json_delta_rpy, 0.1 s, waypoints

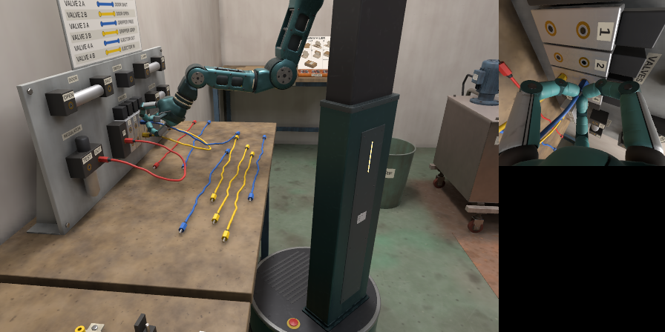R 379 452 958, 79 46 -41, 54 -21 82, 8, tips 0 -13 136, 9 5 135, -11 7 136. Base. Camera -690 864 1290, 71 -56 -42, -62 -78 -2

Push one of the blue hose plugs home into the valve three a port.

{"arm": {"position": {"x": 0.0, "y": -0.6, "z": -1.0}, "rotation": {"roll": 0.0, "pitch": 0.5, "yaw": 0.2}, "grip": 0.20, "thumb": {"thumb_x": 0.0, "thumb_y": -12.0, "thumb_z": 2.0}, "index": {"index_x": 12.0, "index_y": 7.0, "index_z": 1.0}, "middle": {"middle_x": -10.0, "middle_y": 5.0, "middle_z": 0.0}}, "base": {"forward": -0.1, "left": 0.0, "turn_left": 0.0}}
